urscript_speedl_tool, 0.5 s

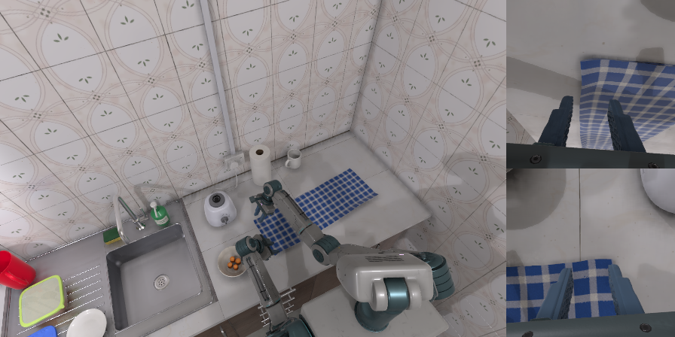R -74 1310 744, -37 91 -20, -47 0 88, 36. L -4 1310 577, 56 78 30, -47 0 88, 36. Camera 2236, -6 77 63, 100 8 0

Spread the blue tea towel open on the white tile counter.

speedl(in_tool([-0.006, 0.002, 0.021, 0.01, 0.00, -0.01]), a=5) # right
rq_move(164) # right
speedl(in_tool([0.010, -0.003, 0.019, -0.01, -0.01, 0.01]), a=5) # left
rq_move(165) # left
